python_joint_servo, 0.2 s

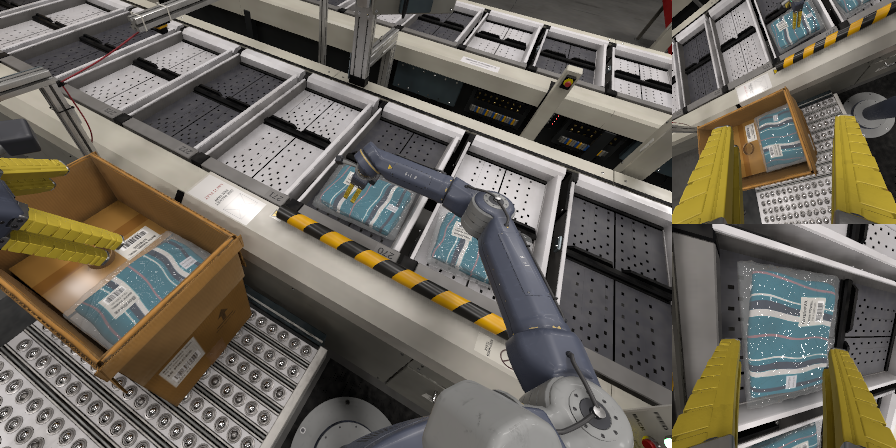R joints 82 24 -87 67 -143 86 -23, 829 -207 193, 42 -9 -90, 61 -71 36, 100. L joints 115 67 -59 106 -113 129 -60, 463 380 652, 45 -36 -82, -84 -49 -25, 110. Camera 124 141 1004, 55 -22 -81, -28 -96 7
right.servo_j([1.437, 0.426, -1.522, 1.163, -2.495, 1.503, -0.395])
right.gripper.move(0.100)
left.servo_j([2.015, 1.171, -1.031, 1.846, -1.979, 2.258, -1.039])
left.gripper.move(0.110)

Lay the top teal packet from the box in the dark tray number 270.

finish()
